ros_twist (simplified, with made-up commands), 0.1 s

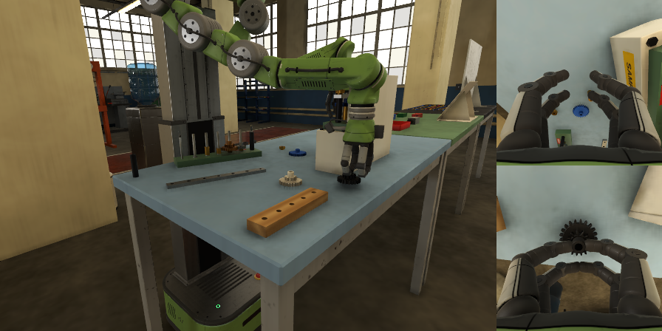R 627 -8 892, 0 0 -100, -17 98 0, 11, tips 18 -14 130, 18 13 130, -18 6 130, -18 -5 130. L 365 397 1005, 0 0 -100, 92 -38 0, 30, tips 18 23 147, 18 -23 147, -18 -23 147, -18 23 147. Base. Camera 903 -686 1118, -68 68 -27, 71 70 -3

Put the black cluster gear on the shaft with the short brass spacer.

right_twist: {linear: {x: -0.006, y: -0.029, z: 0.028}, angular: {x: 0.00, y: 0.00, z: 0.00}}
right_gripper: {position: 0.000}
right_thumb: {thumb_x: 0.000, thumb_y: 0.000, thumb_z: 0.000}
right_index: {index_x: 0.000, index_y: 0.000, index_z: 0.000}
right_middle: {middle_x: 0.000, middle_y: 0.000, middle_z: 0.000}
right_ring: {ring_x: 0.000, ring_y: 0.000, ring_z: 0.000}
left_twist: {linear: {x: 0.000, y: 0.000, z: 0.000}, angular: {x: 0.00, y: 0.00, z: 0.00}}
left_gripper: {position: 0.030}
left_thumb: {thumb_x: 0.000, thumb_y: 0.000, thumb_z: 0.000}
left_index: {index_x: 0.000, index_y: 0.000, index_z: 0.000}
left_middle: {middle_x: 0.000, middle_y: 0.000, middle_z: 0.000}
left_ring: {ring_x: 0.000, ring_y: 0.000, ring_z: 0.000}
cmd_vel: {linear: {x: 0.000, y: 0.000}, angular: {z: 0.00}}
